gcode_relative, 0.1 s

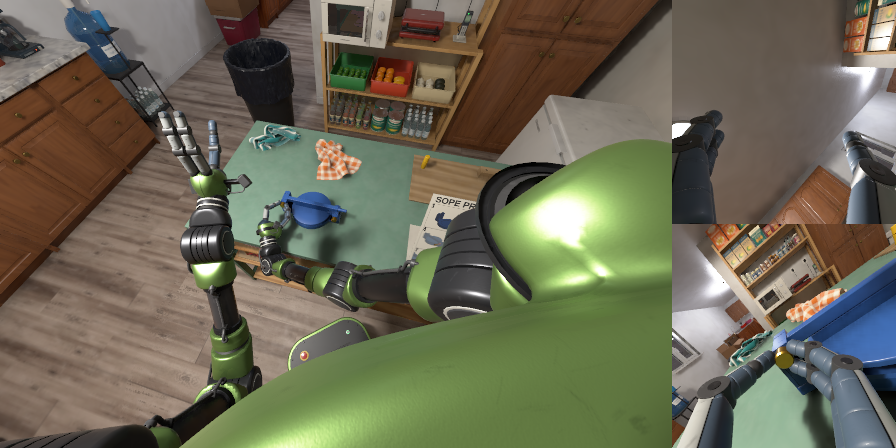R 644 -54 72, 73 -68 -1, -59 -63 -51, 12, tips 0 -17 145, 12 11 146, -12 12 145. L 556 50 535, 61 -22 76, 72 -26 -65, 126, tips 0 75 145, 12 -74 147, -12 -74 147. Base. Camera 93 -27 818, 45 -22 -87, -43 -90 0

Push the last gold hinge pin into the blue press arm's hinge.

T1 G91 G1 X-0.4 Y0.5 Z-0.1 A0.0 B0.0 C0.0 S15.5
T1 M100 (thumb) 0.0 -1.6 0.2
T1 M100 (index) 0.0 1.6 0.3
T1 M100 (middle) 0.0 1.9 0.2
